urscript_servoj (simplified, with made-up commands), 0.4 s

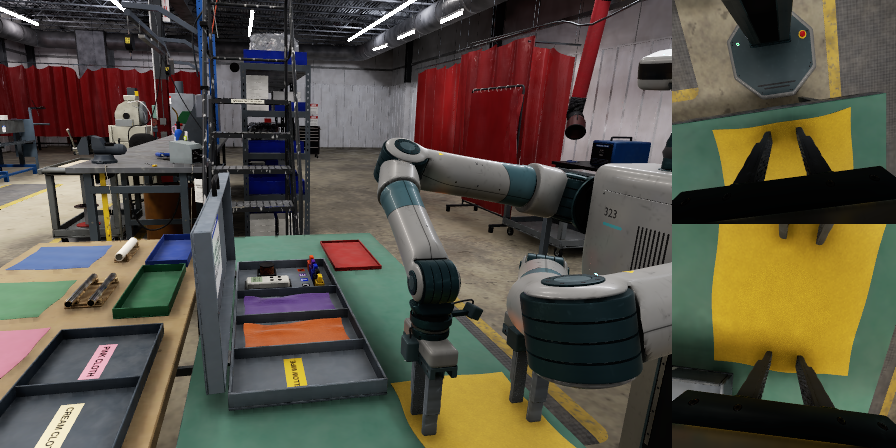R joints 102 8 -118 102 -83 61 -90, 530 31 14, 0 0 -100, -1 100 0, 44. L joints 88 14 -105 139 -103 81 -54, 327 29 14, 0 0 -100, 0 100 0, 44. Torso joints 659. Base. Camera 819 675 537, -18 -95 -24, -98 18 2
right: servoj([1.7860, 0.1329, -2.0678, 1.7861, -1.4468, 1.0702, -1.5781])
right: rq_move(167)
left: servoj([1.5382, 0.2501, -1.8354, 2.4271, -1.7995, 1.4195, -0.9383])
left: rq_move(167)
set_torso([0.659])
set_base([0.000, 0.000, 0.0000])

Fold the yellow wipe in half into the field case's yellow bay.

right: servoj([1.7838, 0.1317, -2.0695, 1.7838, -1.4475, 1.0702, -1.5786])
right: rq_move(186)
left: servoj([1.5353, 0.2514, -1.8372, 2.4258, -1.8026, 1.4181, -0.9404])
left: rq_move(187)
set_base([0.000, 0.000, 0.0004])
